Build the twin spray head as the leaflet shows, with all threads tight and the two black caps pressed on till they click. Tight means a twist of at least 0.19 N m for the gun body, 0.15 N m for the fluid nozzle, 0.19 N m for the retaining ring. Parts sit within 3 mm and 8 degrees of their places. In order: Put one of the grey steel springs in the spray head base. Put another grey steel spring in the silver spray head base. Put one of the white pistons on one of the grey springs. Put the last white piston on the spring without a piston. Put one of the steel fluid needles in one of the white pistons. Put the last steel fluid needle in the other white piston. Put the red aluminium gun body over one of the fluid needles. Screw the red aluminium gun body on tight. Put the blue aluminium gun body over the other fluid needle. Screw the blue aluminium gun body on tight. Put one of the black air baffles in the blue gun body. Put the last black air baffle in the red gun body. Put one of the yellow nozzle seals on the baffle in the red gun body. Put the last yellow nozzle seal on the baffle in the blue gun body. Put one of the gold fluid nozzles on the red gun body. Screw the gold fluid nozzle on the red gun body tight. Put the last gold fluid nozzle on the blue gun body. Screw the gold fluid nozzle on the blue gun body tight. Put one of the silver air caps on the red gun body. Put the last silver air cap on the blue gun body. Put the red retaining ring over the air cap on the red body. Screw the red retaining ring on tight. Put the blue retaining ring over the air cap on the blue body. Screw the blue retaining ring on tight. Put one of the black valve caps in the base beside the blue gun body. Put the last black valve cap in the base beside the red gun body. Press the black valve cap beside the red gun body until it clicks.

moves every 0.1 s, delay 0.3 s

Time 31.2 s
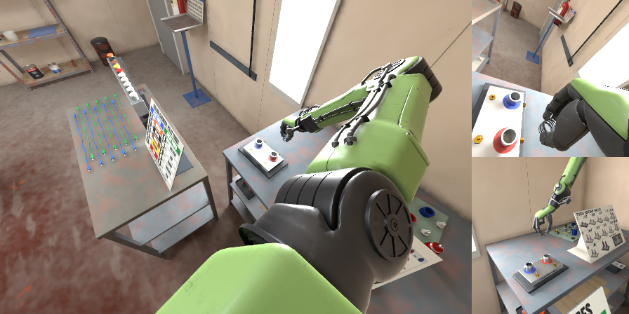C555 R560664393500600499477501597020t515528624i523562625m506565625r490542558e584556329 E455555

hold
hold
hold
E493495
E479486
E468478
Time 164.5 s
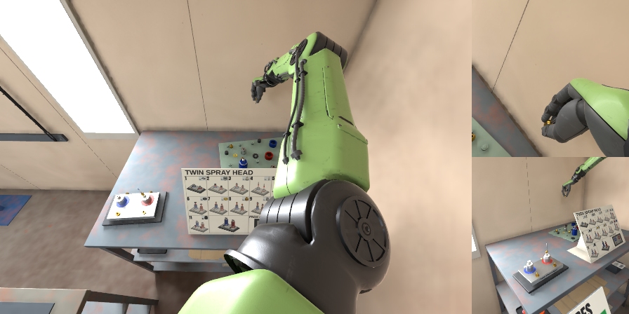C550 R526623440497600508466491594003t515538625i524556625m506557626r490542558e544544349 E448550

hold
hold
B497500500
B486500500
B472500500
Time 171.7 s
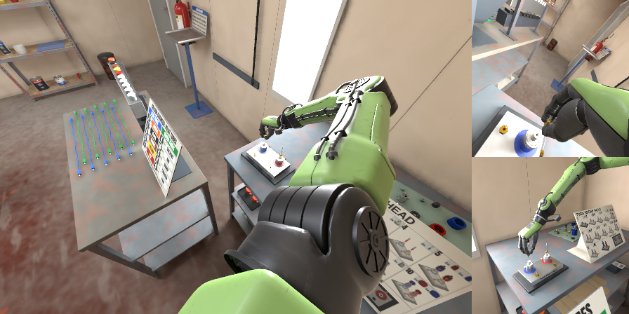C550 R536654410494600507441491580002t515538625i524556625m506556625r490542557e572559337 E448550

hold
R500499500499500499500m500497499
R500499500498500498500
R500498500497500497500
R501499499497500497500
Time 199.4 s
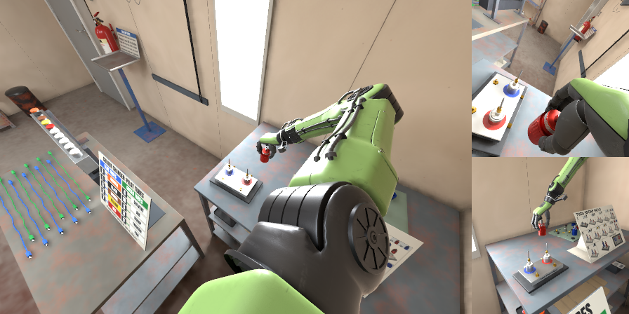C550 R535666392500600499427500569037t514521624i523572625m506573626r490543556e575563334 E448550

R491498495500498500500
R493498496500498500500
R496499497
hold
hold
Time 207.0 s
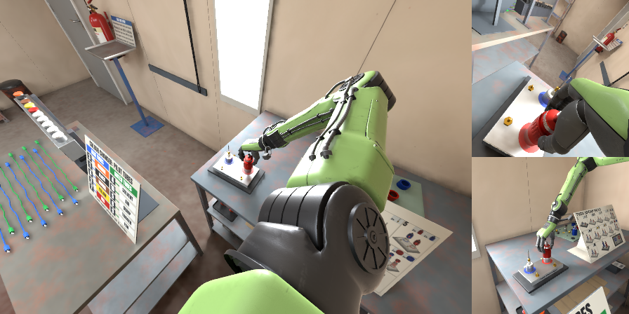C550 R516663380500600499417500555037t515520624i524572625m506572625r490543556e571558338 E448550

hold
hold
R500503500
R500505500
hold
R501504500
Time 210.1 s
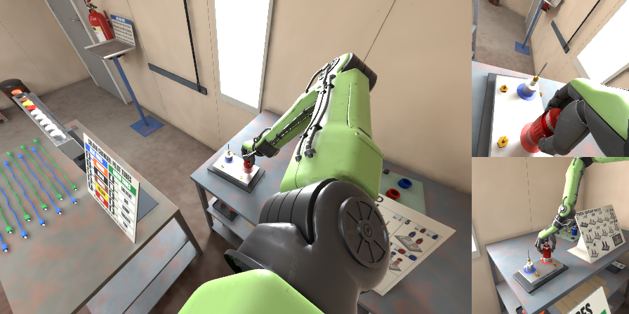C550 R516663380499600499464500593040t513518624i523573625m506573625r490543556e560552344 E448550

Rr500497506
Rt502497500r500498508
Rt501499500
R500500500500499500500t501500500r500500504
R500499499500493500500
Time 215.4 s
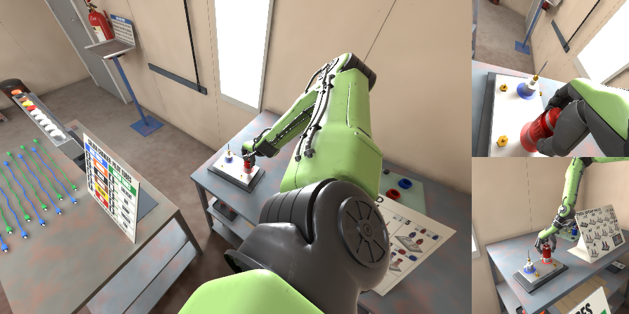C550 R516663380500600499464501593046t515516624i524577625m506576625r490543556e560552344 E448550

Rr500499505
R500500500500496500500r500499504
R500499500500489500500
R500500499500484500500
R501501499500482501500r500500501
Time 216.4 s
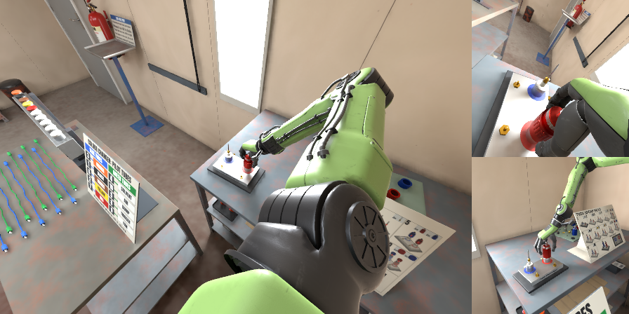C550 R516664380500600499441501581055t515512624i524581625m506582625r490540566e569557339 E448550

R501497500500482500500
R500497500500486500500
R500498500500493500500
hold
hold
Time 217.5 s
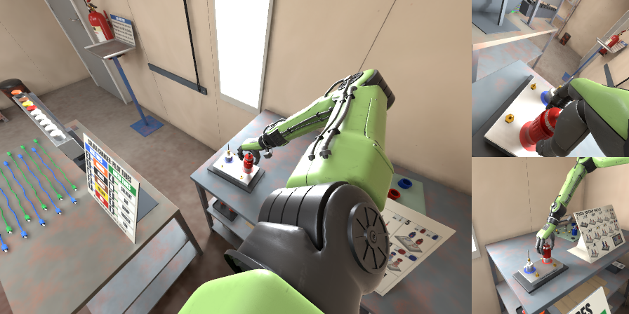C550 R516663380500600499414501552048t515515624i524578625m506579625r490540566e570557338 E448550

Rt500504500i500501500m500495500
Rt500502500i500499500m500498500
Rt500508498i499496499m500497498r500500498
Rt501512498i499493499m500495498r500500497
Rt500509498i499495499r500500497
Rt500509499i500494500m500494499r500500497
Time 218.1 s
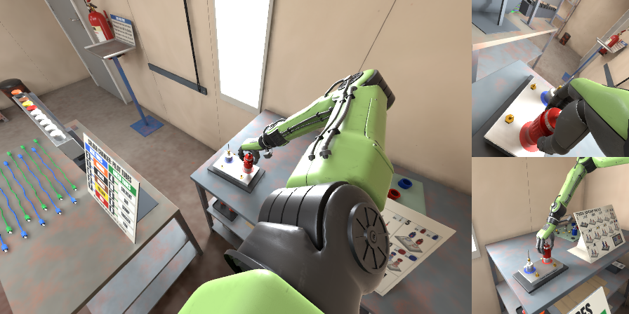C550 R516663380500600499415501552039t515519625i524574625m506573626r490540566e570557338 E448550

R500500500500501500500t500510498i500494499r500500497
R500501500500506500500r500500497
R500503499500512500500r500500497
R500503499500515500500t501511498i499495499r500501497
R500503500500515500500t503513498m500494498
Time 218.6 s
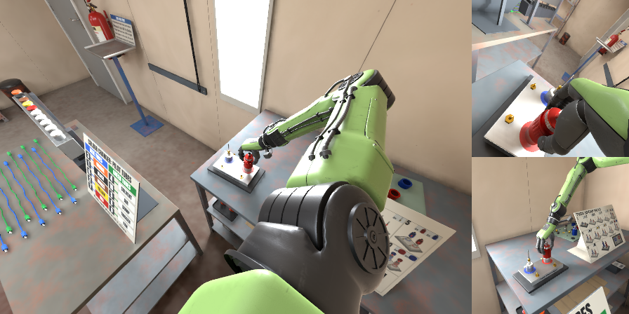C550 R516663380500600499415501553037t515520624i524572625m506573625r490541561e570557338 E448550

R500503500500516500500t504515498i499494499m500493498r500501498
R501502499500516500500
R501501499500515500500r500501498
R501501500500515500500
R500500500500516500500
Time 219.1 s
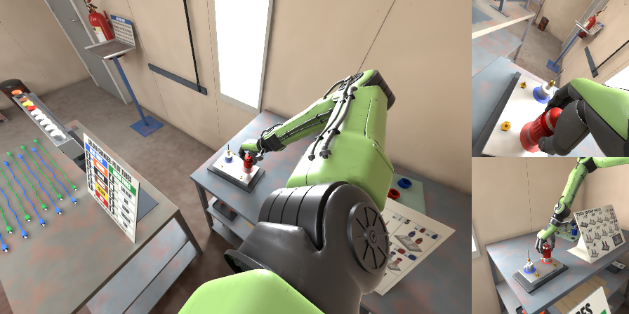C550 R515663381500600499432500573037t514520624i524571625m507572625r490542557e570557339 E448550

R500500499500516500500
R500500499499516500500
R500501500499515500500
R500500500500509499500
Rt503511498i499495499m499495499
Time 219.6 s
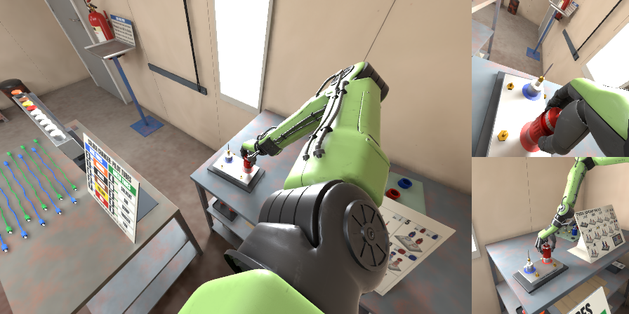C550 R516663380499600499455500589037t514520624i524572625m507572625r490543556e566555341 E448550

R500501499500501500500t501504500i500498500m500498500
Rt500499500i500501500m500501500
Rt500498500i500502500m501502500
Rt500497500i500503500m500503500
Rt500496500i500504500m500504500
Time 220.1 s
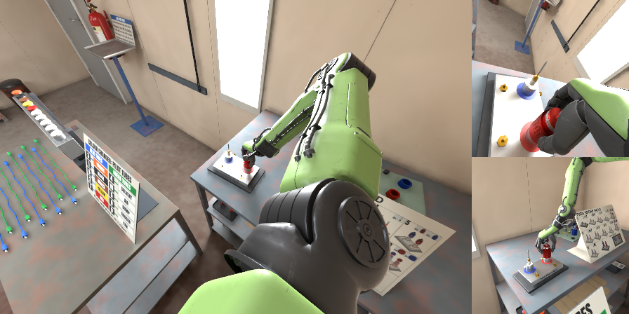C550 R516663380500600499465501594037t514520624i524572625m506572625r490543556e559551344 E448550

R500500500t500494500i500507500m500508500r500499504
Rt501495500i499506500m500506500r500499505
Rr500499505
Rr500499506
R499500500500498500500r500499505
R500499500500492500500r500499504
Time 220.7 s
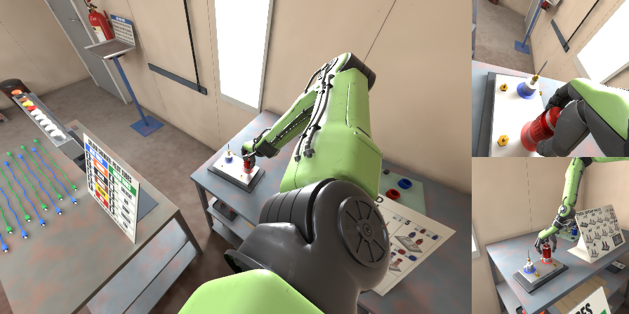C550 R516664380500600499465501594053t514513624i524580625m507581625r490542559e559552344 E448550

R500500500500486500500
R500501500501483500500
R500501500501482501500
R500501500500481501500
R500501500500481500500
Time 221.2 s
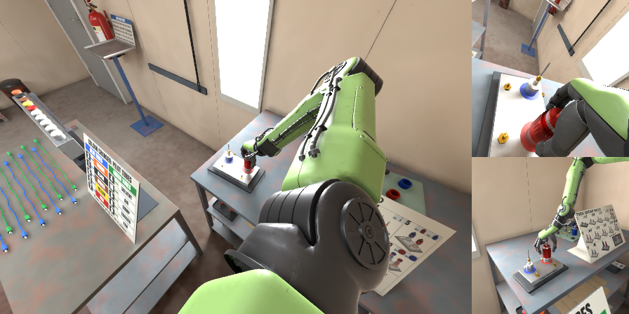C550 R516663380500600499455501590055t515512624i524581625m507582625r490540566e564553342 E448550

R500500500500482500500
R500499500500482500500
R500498500500482500500
R500496500500483500500
R500497500500489500500
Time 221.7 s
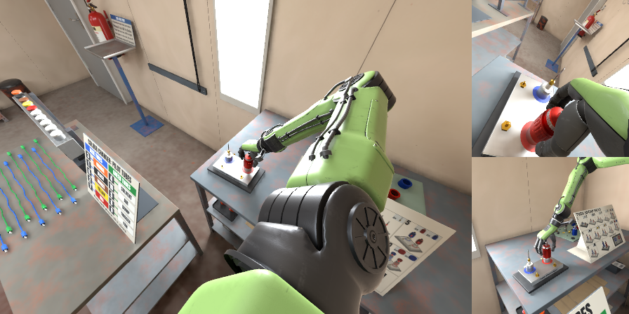C550 R516664380500600499429500570055t515512624i524581625m507582625r490540566e571558338 E448550

hold
hold
Rt500504500i500496500m500496500
Rt500505500i500495500m500495500
Rt500505500i500495500m500495500
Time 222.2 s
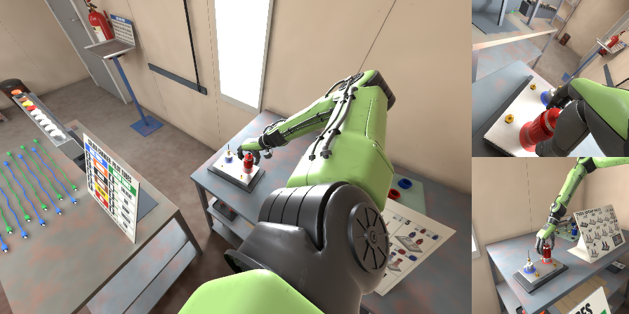C550 R516663380500600499414500552055t515512624i524581625m507582625r490540566e570558338 E448550

Rt500504500i500495500m500495500
Rt500504500i500495500m500495500
Rt500504500i500495500m500495500
Rt500504500i500501500m500495500
Rt500502500i500498500m500498500
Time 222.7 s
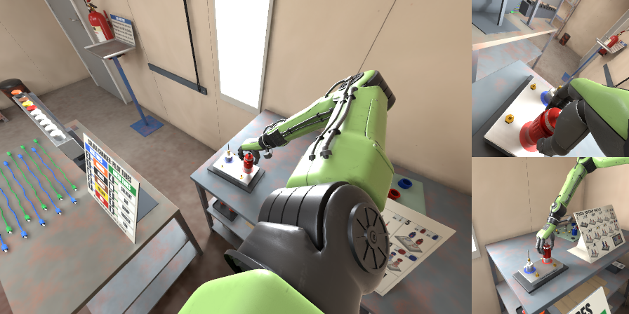C550 R516663380500600499415500552042t515517624i524575625m506575625r490540566e570558338 E448550

Rt500508498i499495499m500497498r500501498
Rt501513498i499493499m500494498r500500497
Rt501510498i500495499m500495498r500500497
Rt501510498i500494499m500494498r500500497
R500500500500501500500r500500497
R500501500500506500500t501511498r500500497
R499502500500512500500i499494499r500500497
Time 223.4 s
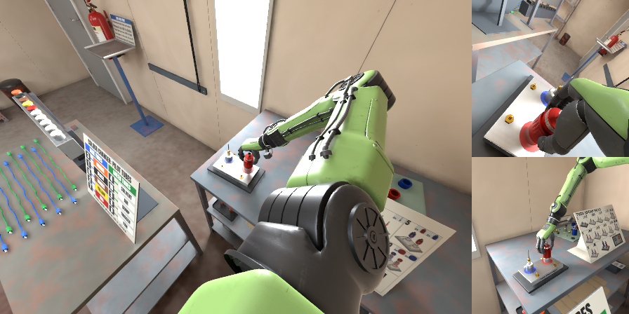C550 R516663380500600499415500552038t515520624i524573625m507573625r490540563e570558338 E448550

R500502499500515500500r500501497
R500503499500515500500t502513498i499494499m499494499
R500503499500515500500t503515498i499493499m499493499r500501498
R500502499500516500500
R500501499500516500500r499501499
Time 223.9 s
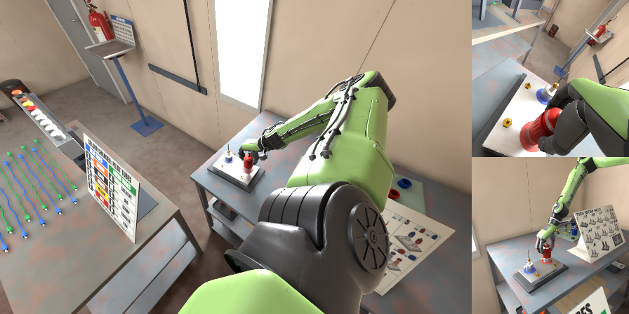C550 R515663380500600499424500565037t514520624i524572625m507572625r490541558e571558338 E448550

R501501499499516500500r499501499
R501500499499515500500
R501500499500515500500
R501500499500516499500
R500501500500515500500
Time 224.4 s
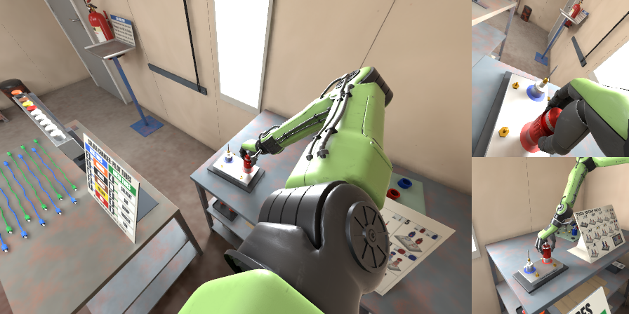C550 R515663380499600499445500584037t514520624i524572625m506572625r489542556e569556339 E448550

R500501500500509500500
R500501500500504500500t502511498i499494499m500495498
Rt501504500i500498500m500498500
Rt500499500i500501500m500501500
Rt500498500i500502500m500502500
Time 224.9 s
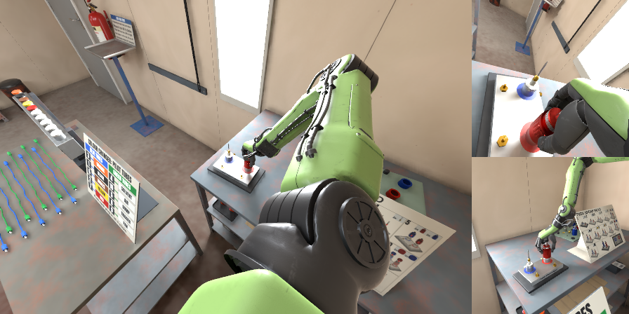C550 R516663380499600499464500593037t515520624i524572625m506572625r489543556e561552344 E448550

Rt500497500i500504500m500504500
R500500499t500496500i500505500m500505500
Rt500494500i500507500m500508500r500498504
Rr501497506
Rr501498507
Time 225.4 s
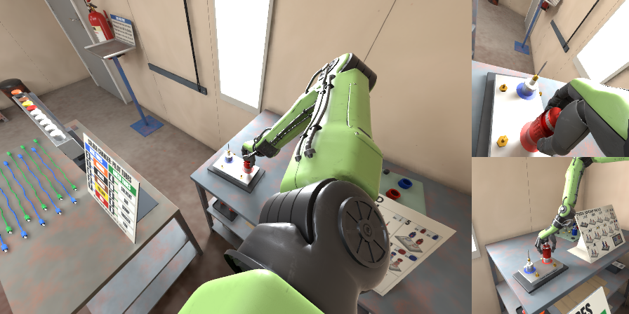C550 R516663380499600499465501594044t515517625i524576626m506575625r489543556e560552344 E448550

Rr500500506
R500500500500499500500
R500499500500492500500
R500500500500486500500r500500501
R500501500500482500500
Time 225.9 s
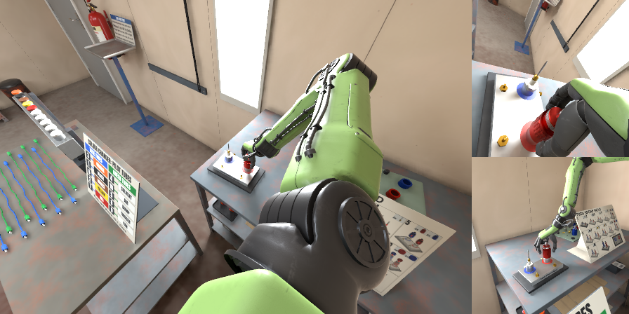C550 R516663380499600499465500594055t515511625i524582626m506582625r490540564e560552344 E448550

R500501500500481500500
R499501500500482500500
R500501500500482500500
R500500500500482500500
R500499500500482501500
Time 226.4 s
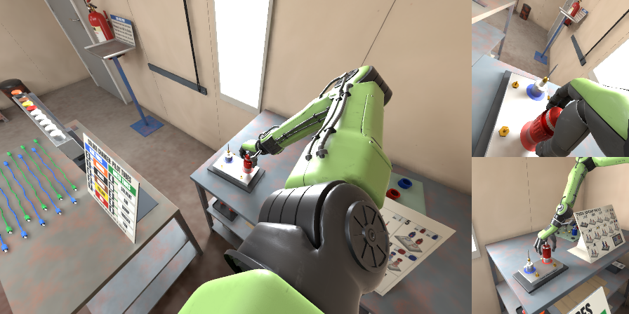C550 R516664380500600499441501581055t515511625i524582626m506582625r490540566e568556339 E448550

R500497500500482501500
R500497500500483500500
R500497500500489500500
hold
hold
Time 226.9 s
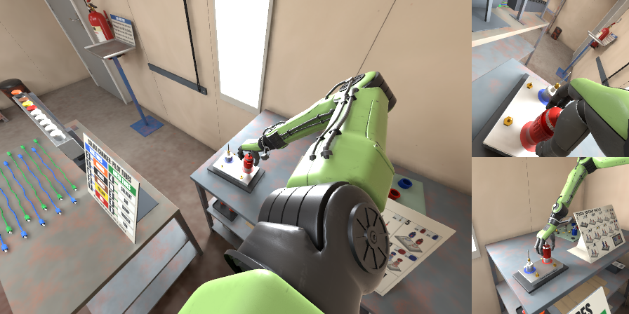C550 R516663380500600499418500558055t515511625i524582626m506582625r490540566e571558338 E448550

R500500499
hold
hold
hold
hold
hold
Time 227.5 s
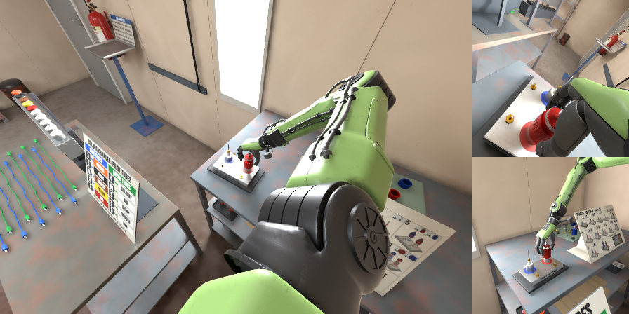C550 R516663380500600499415500552055t515511625i524582626m506582625r490540566e570558338 E448550

Rt500505500i500495500m500495500
hold
Rt500505500i500495500m500495500
Rt500504500i500494500m500495500
Rt500504500i500494500m500495500
Rt500504500i500494500m500495500
Rt500505500i499499500m500498500
Rt500504499i499497499
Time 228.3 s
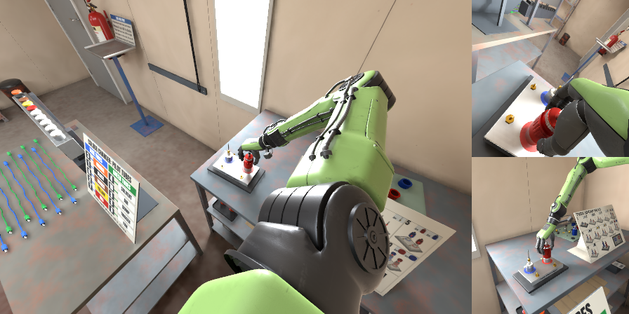C550 R516663380500600499415500552045t515516625i524576626m506577625r490540566e570558338 E448550

Rt501509498i499494498m500496498r500500498
Rt501514497i499491498m500493498r500500497
Rt501514497
Rt501514497i499491498m500493498r500500497
R500500499500503500500r500500497
R500502499500509500500
R500502500500513499500r500501497
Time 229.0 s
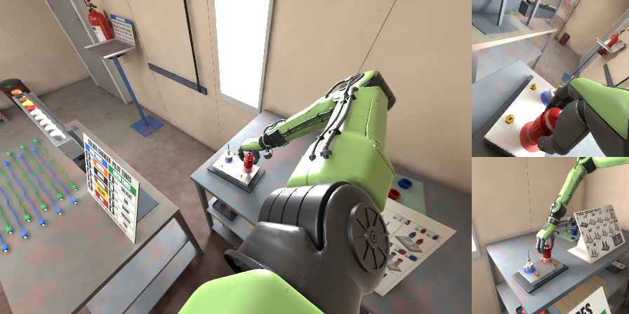C550 R516663380500600499415500552037t515520624i524572625m506573625r490540563e571558338 E448550

R500502500500515499500
R500502500500516500500
R501502500500516500500i499492499r500501498
R501502499500516500500
R501501499500515500500
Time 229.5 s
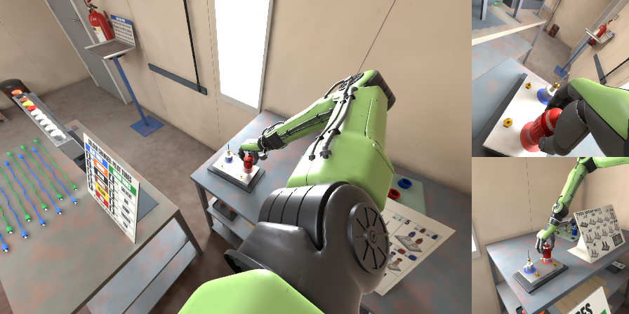C550 R515663380500600499424501565037t514520624i524571625m506572625r490541559e570558338 E448550

R501500499500515500500t504515498i499493499r500501499
R501500500500516500500
R501500500499516500500
R500500499499516499500
R500501499500512499500
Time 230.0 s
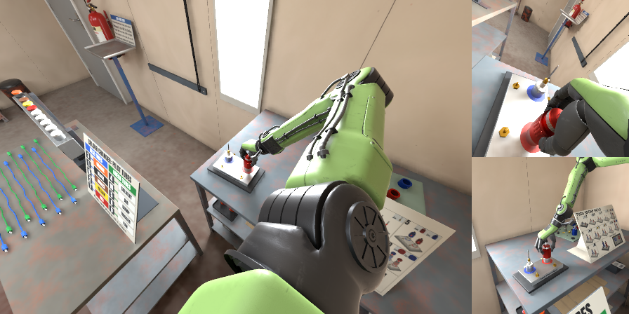C550 R515663380499600499445500583037t513519624i524571625m506572625r490542556e568556339 E448550

hold
R500501499500502500500t502507499i499496499m500497499
Rt501500500i500501500m500500501
Rt500498500i500501500m500501500
Rt500497500i500503500m500502500
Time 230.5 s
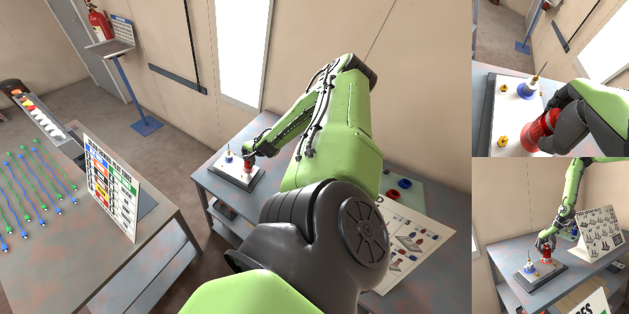C550 R516663380500600499464500593037t514520624i524571625m506572625r490543556e560552344 E448550

Rt500496500i500504500m500504499
Rt500493500i500509500m500508500r500499502
Rt501495500r500499505
Ri499504500r500499505
Rr500499506
